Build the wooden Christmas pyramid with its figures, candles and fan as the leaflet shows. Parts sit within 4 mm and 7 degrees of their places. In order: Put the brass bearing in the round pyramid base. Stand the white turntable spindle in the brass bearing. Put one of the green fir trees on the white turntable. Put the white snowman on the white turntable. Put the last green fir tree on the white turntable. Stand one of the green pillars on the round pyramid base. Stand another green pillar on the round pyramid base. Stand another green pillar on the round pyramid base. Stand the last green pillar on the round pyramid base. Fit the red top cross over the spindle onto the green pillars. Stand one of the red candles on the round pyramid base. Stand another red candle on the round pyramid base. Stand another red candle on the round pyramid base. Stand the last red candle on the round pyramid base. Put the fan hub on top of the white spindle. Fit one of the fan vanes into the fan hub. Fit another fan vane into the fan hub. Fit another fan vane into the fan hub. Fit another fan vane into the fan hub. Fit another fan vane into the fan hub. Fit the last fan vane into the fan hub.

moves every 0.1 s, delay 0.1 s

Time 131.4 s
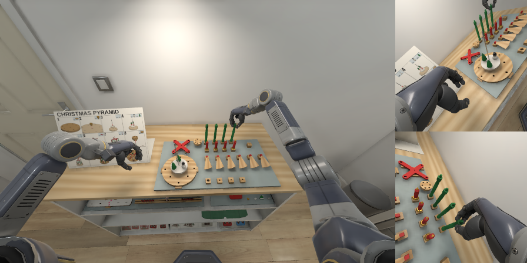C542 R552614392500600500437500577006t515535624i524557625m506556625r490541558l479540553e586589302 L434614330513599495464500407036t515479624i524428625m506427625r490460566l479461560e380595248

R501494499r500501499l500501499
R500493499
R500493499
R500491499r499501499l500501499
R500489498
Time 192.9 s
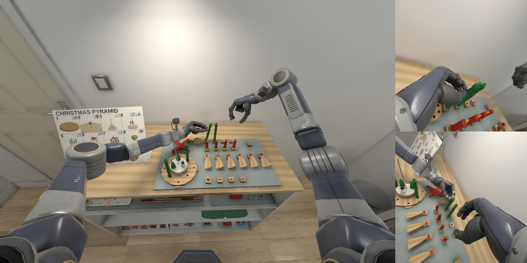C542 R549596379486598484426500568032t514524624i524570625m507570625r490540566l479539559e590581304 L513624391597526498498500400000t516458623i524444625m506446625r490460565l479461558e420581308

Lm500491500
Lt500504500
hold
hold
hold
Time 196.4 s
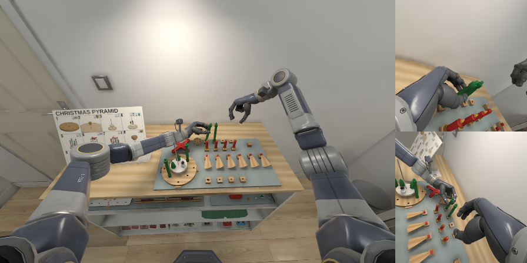C542 R549596379486598484426500568032t514524624i524570625m507570625r490540566l479539559e590581304 L517624390597526498498500400011t515466624i523440625m506440625r490460563l479461556e422583308

L500496498r500500497l500500498
L500495498
L500495499r500499497l500499498
L500496499
L500496499
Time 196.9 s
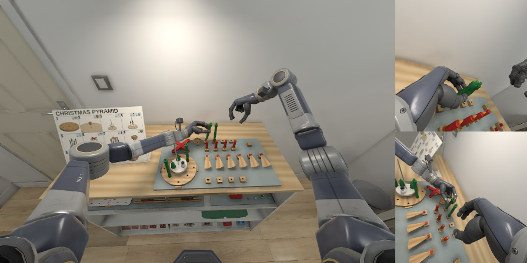C542 R549596379486598484426500568032t514524624i524570625m507570625r490540566l479539559e590581304 L517623390597526498498500400011t515466624i524440625m506440625r490460559l479460553e422582308

L500496499r500499498l500499499
L500496499
L500495499
Lr499499499l500499499
L500497498
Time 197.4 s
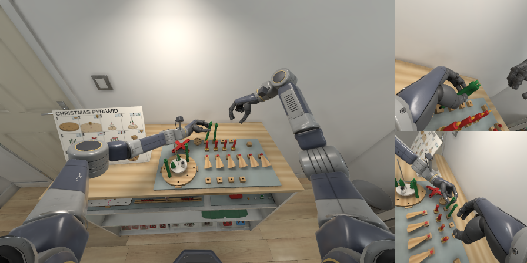C542 R549596379486598484426500568032t514524624i524570625m507570625r490540566l479539559e590581304 L517621390597526498498500400011t515466624i524440625m506440625r490458556l478459552e422580309

hold
L499498499
hold
hold
hold
L498495498
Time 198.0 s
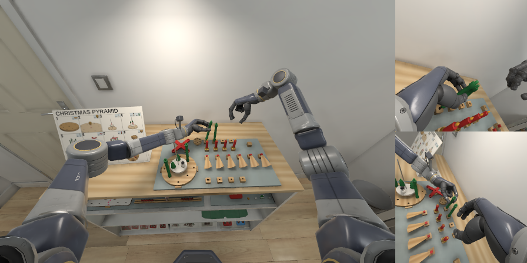C542 R549596379486598484426501568032t514524624i524570625m507570625r490540566l479539559e590581304 L517620390597526498498500400011t515466624i524440625m506440625r490458556l478458551e421580309

L497490497
L496485496
L494483495
L489484493500499500500
L483487491500498499500
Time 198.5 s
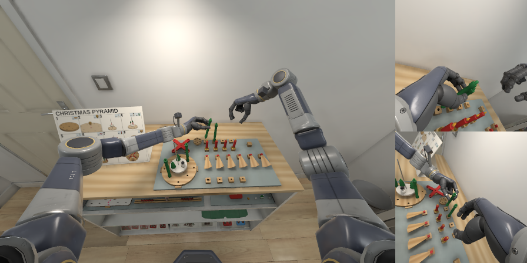C542 R549596379486598484426500568032t514524624i524570625m507570625r490540566l479539559e590581304 L515614389596526499498500400011t515466624i524440625m506440625r490458556l478458551e418576308

L476491488500497498500
L471494486500497498500
L469496484500497498500
L470496483501497498500
L472497482501497498500
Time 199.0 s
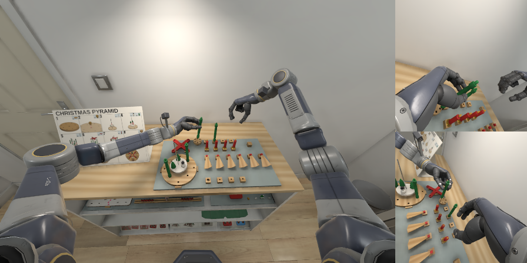C542 R549596379486598484426500568032t514524624i524570625m507570625r490540566l479539559e590581304 L502610383597524504504500400011t515466624i524440625m506440625r490458556l478458551e404576299

L473498480500497498500
L473498479500497498500
L474499478500497498500
L474499477500498498500
L475500477501498498500
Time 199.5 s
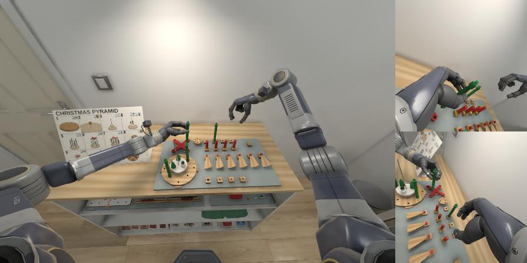C542 R549596379486598484426501568032t514524624i524570625m507570625r490540566l479539559e590581304 L485609372597520511512500401010t515466624i524440625m506440625r490458556l478458551e388581281

L476501477501498498500
L476501478500499497500
L477504479500503497500
L479508480500507497500
L482512482500510498500t501484495r500499500
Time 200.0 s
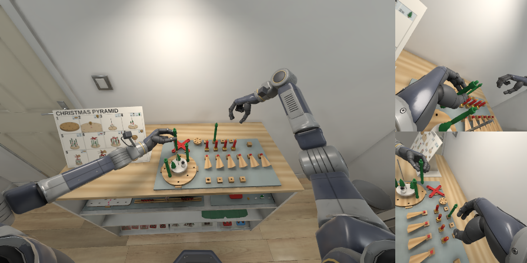C542 R549596379486598484426501568032t514524624i524570625m507570625r490540566l479539559e590581304 L473610361598515513513500401010t515466624i524440625m506440625r490458556l478458551e382581269

L485514484500512498500
L492514489500508499500
L498512494
L502509496
L502506497
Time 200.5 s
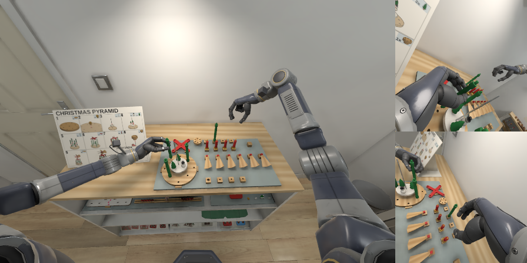C542 R549596379486598484426501568032t514524624i524570625m507570625r490540566l479539559e590581304 L466617354599512499499500400010t515466624i524441625m506440625r490457556l478458551e381577269

L501503498
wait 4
L501499499
hold
hold
hold
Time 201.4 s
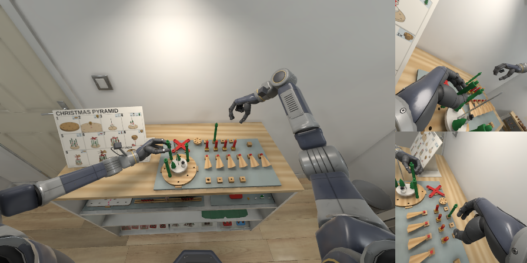C542 R549596379486598484426501568032t514524624i524570625m507570625r490540566l479539559e590581304 L467619353599513499499500400010t515466624i524441625m506440625r490457556l478458551e381579269

L500500499
L500502498
L500503498
L500504499
L500503499
L500502499
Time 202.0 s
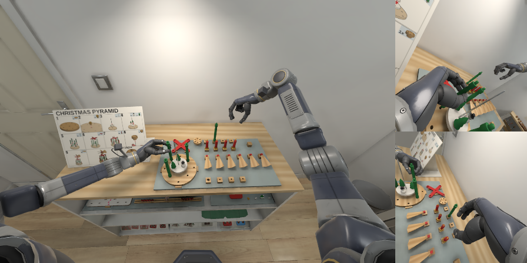C542 R549596379486598484426501568032t514524624i524570625m507570625r490540566l479539559e590581304 L467621353599513499499500400010t515466624i524441625m506440625r490457556l478458551e381580269

hold
L500500498
hold
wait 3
L500500499
L500501499
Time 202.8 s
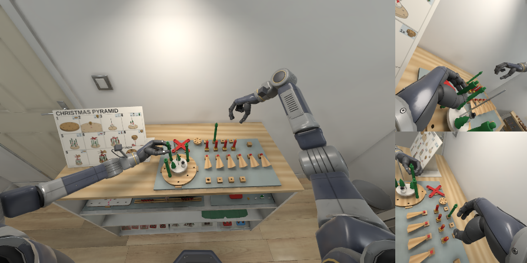C542 R549596379486598484426501568032t514524624i524570625m507570625r490540566l479539559e590581304 L466621353599513499499500400010t515466624i524441625m506440625r490457556l478458551e381580268

L501502499
L501503499
L501503499
L501503499
L501503499
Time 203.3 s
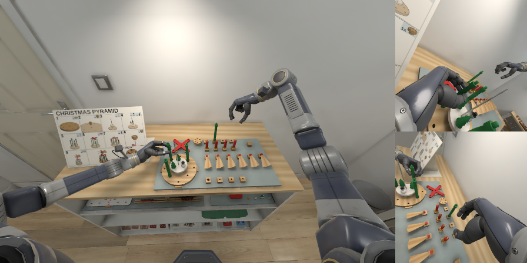C542 R549596379486598484426501568032t514524624i524570625m507570625r490540566l479539559e590581304 L466623353599513499499500400010t515466624i524441625m506440625r490457556l478458551e382581269

L501502499
L500502499
L500502499
L500503499
L500503499
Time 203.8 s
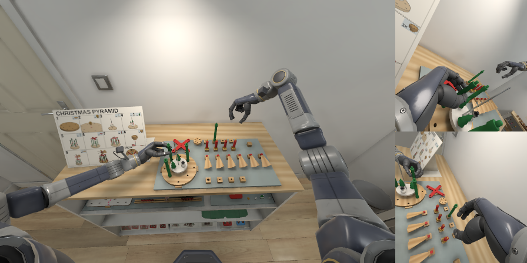C542 R549596379486598484426501568032t514524624i524570625m507570625r490540566l479539559e590581304 L467625353599513499499500400010t515466624i524441625m506440625r490457556l478458551e382582269

L500499499
hold
hold
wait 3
Lt501485495m500508497
Lt500493498i499503499m500504499
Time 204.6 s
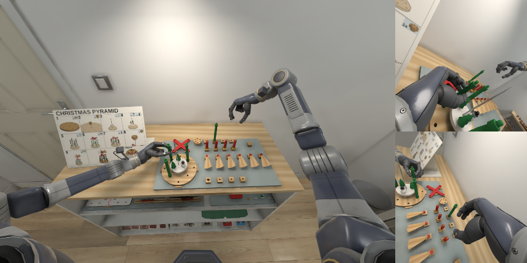C542 R549596379486598484426501568032t514524624i524570625m507570625r490540566l479539559e590581304 L466625353599513499499500400010t515466624i524440625m506440625r490457556l478458551e382582269

Lt500501500i500499500m500499500
Lt500502500i500498500m500498500
Lt500503500i500497500m500497500
Lt500503500i500496500m500496500
Lt500508500i500492500m500492500r500501502l500501501
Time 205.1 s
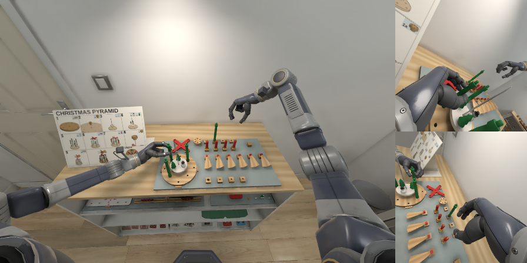C542 R549596379486598484426501568032t514524624i524570625m507570625r490540566l479539559e590581304 L466625353599513499499500400016t515469624i524438625m506437625r490457556l478458551e382582269

Lr500500504l501502505
Lr500501504l500501503
Lr500503505l501502505
Lr500503504l501501504
Lr500502504
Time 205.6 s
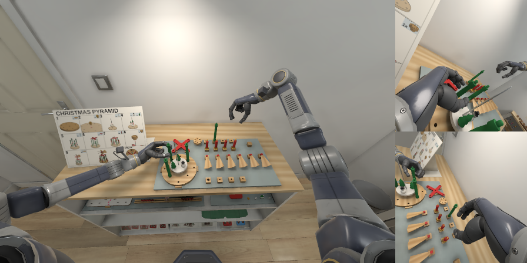C542 R549596379486598484426501568032t514524624i524570625m507570625r490540566l479539559e590581304 L466625353599513499499500400031t515476624i524430625m506430625r490460562l478461556e382583269

Lr500500502
Lr500500502l500500502
hold
Lr500499501l500500501
Lr500499501e501508498
Le502516492
Le503519490
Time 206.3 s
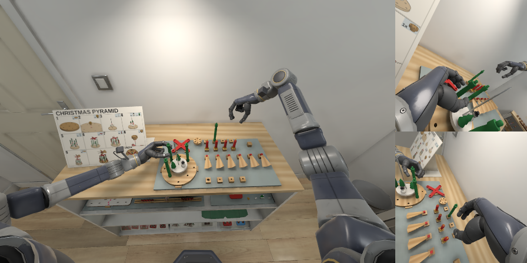C542 R549596379486598484426501568032t514524624i524570625m507570625r490540566l479539559e590581304 L466625353599513499499500400031t515476624i524430625m506430625r490460566l479461560e382584268

Le504519490
Le505519491
Le506519491
Le506518492
L498499499
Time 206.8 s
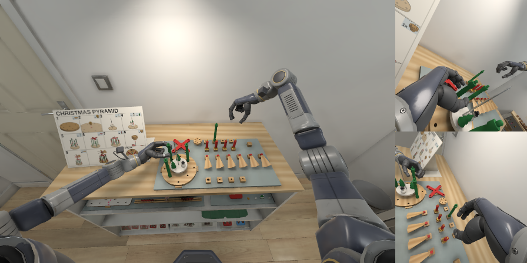C542 R549596379486598484426501568032t514524624i524570625m507570625r490540566l479539559e590581304 L466625353599513499499500400031t515476624i524430625m506430625r490460566l479461560e384594262

L494498498
L489496498
L486496498
L485496497
L486496496
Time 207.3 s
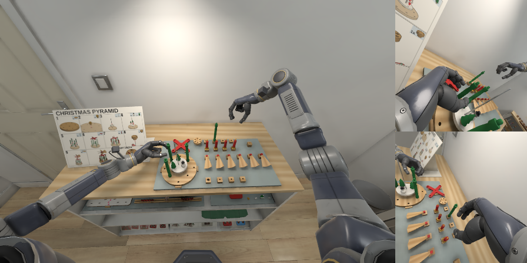C542 R549596379486598484426501568032t514524624i524570625m507570625r490540566l479539559e590581304 L462624353599513499499500400031t515476624i524430625m506430625r490460566l479461560e384595259

L487495494501501504500
L488495492502503510500
L489495491502505514500
L490494489502505516500e490469501
L491494487503505517500
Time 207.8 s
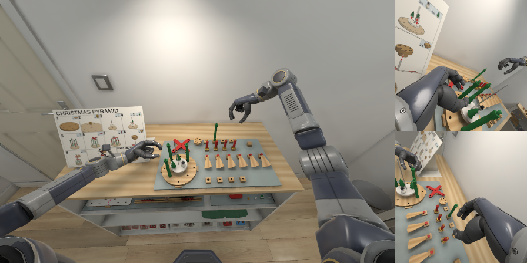C542 R549596379486598484426501568032t514524624i524570625m507570625r490540566l479539559e590581304 L454622350597526495495501400031t515476624i524430625m506430625r490460566l479461560e379585257

L492495487503505517500
L492495487502505517500
L492494487502505517500
L492494486503505517500
L492495485503506517500
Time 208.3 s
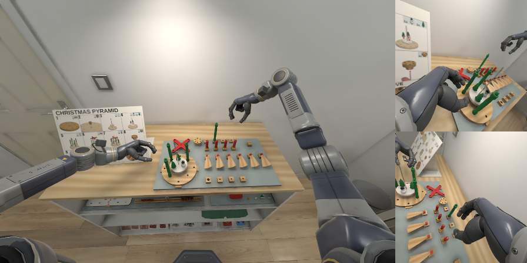C542 R549596379486598484426501568032t514524624i524570625m507570625r490540566l479539559e590580304 L449620343582556489485503401031t515476624i524430625m506430625r490460566l479461560e376565256

L492495485503506517500
L493494486502505516500
L494495489502504514500e505473499
L495497492502503510500
L497498495501502506500
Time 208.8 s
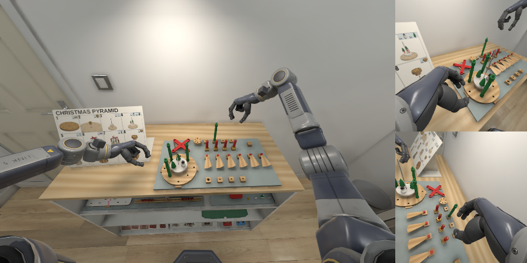C542 R549596379486598484426501568032t514524624i524570625m507570625r490540566l479539559e590581304 L444619336560579485474501403031t515476624i524430625m506430625r490460566l479461560e377545254

hold
hold
R500501500498502503500
R500502501497504506500 L501499499
R500503502495507508500
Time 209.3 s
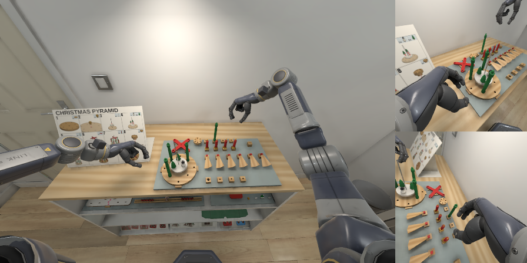C542 R549596380484597483427500569032t514524624i524570625m507570625r490540566l479539559e590581304 L442618334555582485473500404031t515476624i524430625m506430625r490460566l479461560e378542254

R501505503493509511500
R500506504492509512500
R499506504493509512500
R499506504493509512500
R500506503492509512500
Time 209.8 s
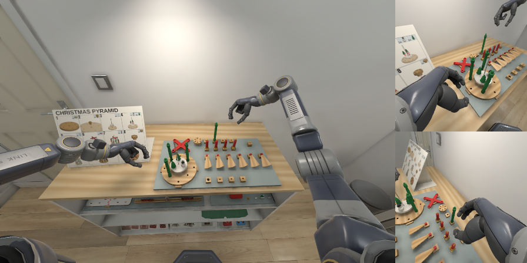C542 R548598382462589475439496579032t514524624i524570625m507570625r490540566l479539559e589584304 L443618334555582485473500404031t515476624i524430625m506430625r490460566l479461560e378542254

R498506503493509512500
R498506503493509512500
R499507503492509512500
R499507503493509512500
R498507503493509512500
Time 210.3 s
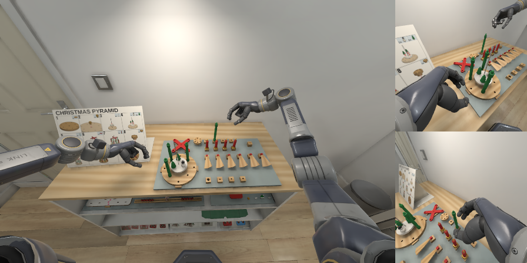C542 R546602385436572472457497590032t514524624i524570625m507570625r490540566l479539559e587591302 L443618334555582485473500404031t515476624i524430625m506430625r490460566l479461560e378542254

R498507503493509512500
R497510504493508513500
R496514505494507514500
R494517506495506514500
R494519507496506515500
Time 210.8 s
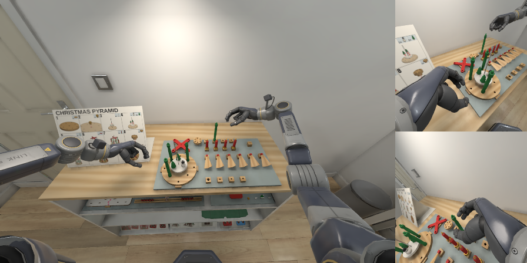C542 R542606386418552475471500596032t514524624i524570625m507570625r490540566l479539559e583596298 L441617333555582484472500404031t515476624i524430625m506430625r490460566l479461560e376541253

R493519506497505516500
R491518506497505515500e489503502
R490517505497505514500
R489516502497504512500
R488513500498503507500
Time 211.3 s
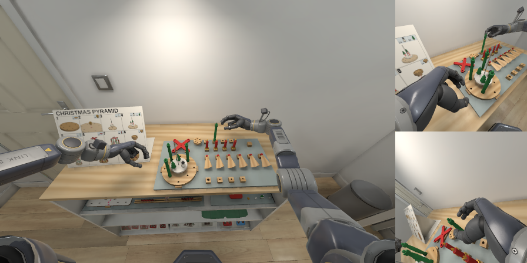C542 R538618392404522481481500598032t514524624i524570625m507570625r490540566l479539559e577603300 L443619334555582485473500404031t515476624i524430625m506430625r490460566l479461560e378543254

R488510499
R490508497
R493505497
R497502497
hold
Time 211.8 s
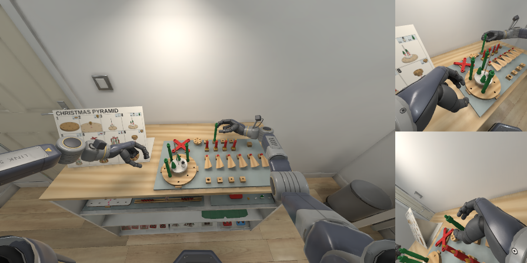C542 R533622392403518483482500598032t514524624i524570625m507570625r490540566l479539559e575605299 L443619334555582485473500404031t515476624i524430625m506430625r490460566l479461560e378543254

hold
hold
R498499499
R496500498
R494501497
R492501497
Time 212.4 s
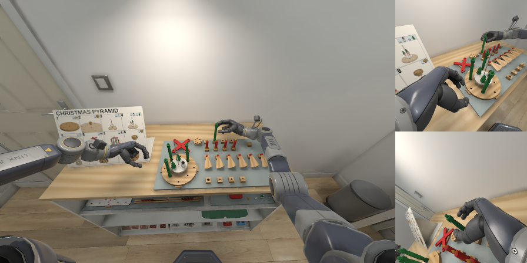C542 R532623392403518483482500598032t514524624i524570625m507570625r490540566l479539559e574606299 L443619334555582485473500404031t515476624i524430625m506430625r490460566l479461560e378543254

R493501497
R495501497
hold
hold
hold
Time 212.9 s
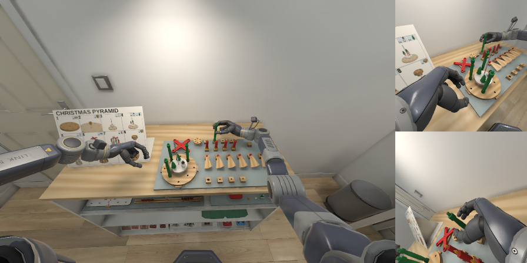C542 R528624391403518483482500598032t514524624i524570625m507570625r490540566l479539559e573608298 L443619334555582485473500404031t515476624i524430625m506430625r490460566l479461560e378543254

Rt501505500i500495500m500495500
hold
Ri500495500m500495500
Rt500504500i500495500m500495500
Ri500495500m500495500
Rt500503500i500495500m500495500
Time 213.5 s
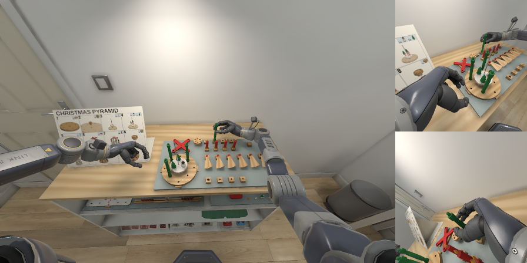C542 R528624391403518483482500598017t515530624i524562625m507562625r490540566l479539559e573608298 L443619334555582485473500404031t515476624i524430625m506430625r490460566l479461560e378543254

Rt500503500i500495500m500495500
Rt500504500i500495500m500495500
Rt500499500i500494500m499500500
Rt500503499i499498499m499498499
Rt501510497i499497498m499495497r500500499l500500499
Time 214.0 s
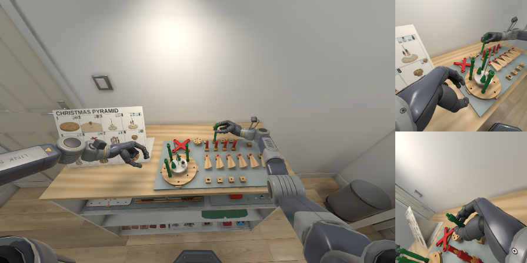C542 R528624391403518483482500598011t515531625i524556626m506559626r490540566l479539559e573608298 L443619334555582485473500404031t515476624i524430625m506430625r490460566l479461560e378543254

Rt501516495i498494497m500491496r500500497l501500497
Rt501516495i499493498m500492497
Rt500508498i499496499m500494498r500500497l501501497
Rt500506498i499496498r500500497l500500497
Rt501507498i499495498m500496498
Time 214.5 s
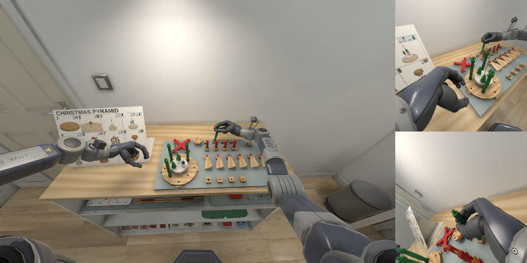C542 R528624391403518483482500598000t516542622i523552624m506553623r490540562l479539556e573608298 L443619334555582485473500404031t515476624i524430625m506430625r490460566l479461560e378543254

Rt501508497i499494498m500495498r500500497l500500498
Rr500501497l500501498
Rt501508497m499495498
Rt500504499i500497499m499498499r500500499
Rt500501500i500501500m500501500r500499502l500499501
Rt500499500i500502500m501502500
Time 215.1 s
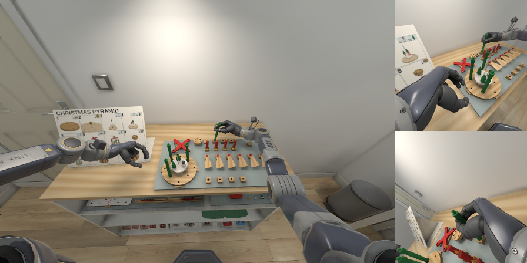C542 R527623390403518483483500599000t516541622i523552624m506552624r490540558l479540552e571607296 L441618333555582484472500404031t515476624i524430625m506430625r490460566l479461560e376542253

Rt500498500i500503500m501503500
R502499499t500496500i500504500m500504500
Rt500490500i500510500m500511500r500500502l500500502
Rt500485501i500513501m500516500r500500503
Ri501512501m500514501r500501503
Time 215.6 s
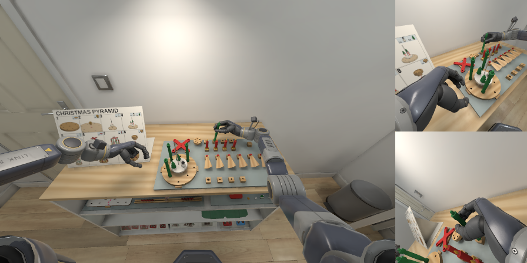C542 R528624391403518483483500598011t516534623i523560624m507561624r491540561l479539555e573608298 L443619334555582485473500404031t515476624i524430625m506430625r490460566l479461560e378543254

Rt499493501m499506501r500501503l500500502
Rt499497501r500500502
Rr499500502
Rl500500502
Rr500500501
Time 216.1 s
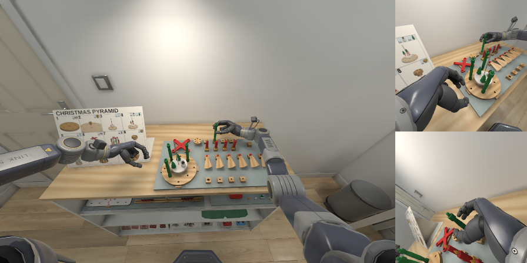C542 R528624391403518483483500598031t515524624i524570625m506570625r490540565l478539557e573608298 L443619334555582485473500404031t515476624i524430625m506430625r490460566l479461560e378543254

Rr500500501
Rl501500501
R501499498
R502499498
R502498498
R502498498
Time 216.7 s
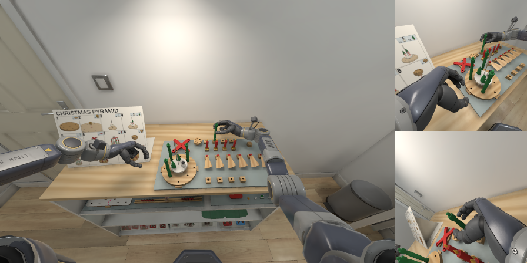C542 R529624391403518483483500598031t515524624i524570625m506570625r490540566l479539559e573608298 L443619334555582485473500404031t515476624i524430625m506430625r490460566l479461560e378543254

R502499498
hold
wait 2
Rt500505500i500496500m500496500
hold
Ri500496500m500496500
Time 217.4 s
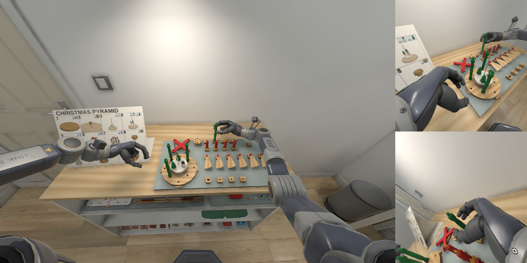C542 R529623391403518483483500598030t515524624i524569625m506570625r490540566l479539559e573608298 L443619334555582485473500404031t515476624i524430625m506430625r490460566l479461560e378543254

Rt500504500i500496500m500496500
Rt500504500i500496500m500496500
Ri500496500m500496500
Rt500504500i500496500m500496500
Rt500504500i500496500m500496500
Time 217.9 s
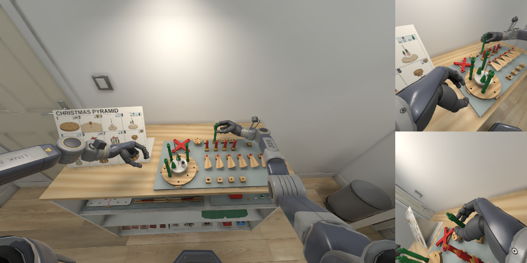C542 R529623391403518483482500598015t515532624i524562625m506562625r490540566l479539559e573608298 L443619334555582485473500404031t515476624i524430625m506430625r490460566l479461560e378543254

Rt500499500i500495500m500495500
Rt500503499i499499499m500499499
Rt501509497i499498498m500498498r500500498l500500499
Rt502516495i499497498m500497498r500500497l500500497
Ri499494499m500495498
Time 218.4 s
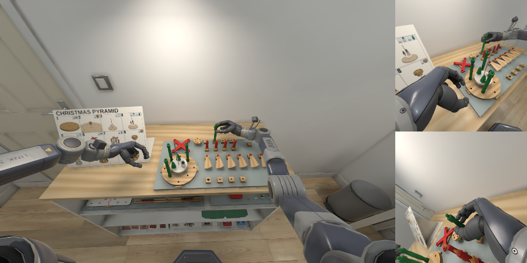C542 R529623391403518483482500598012t515533624i524560625m506561625r490540565l479539559e573608298 L443619334555582485473500404031t515476624i524430625m506430625r490460566l479461560e378543254

Rt501513496m500494498r500500497l501501497
Ri499493498m500493497r500500497l501501498
Rl501501498
Rr500500497l500500498
hold
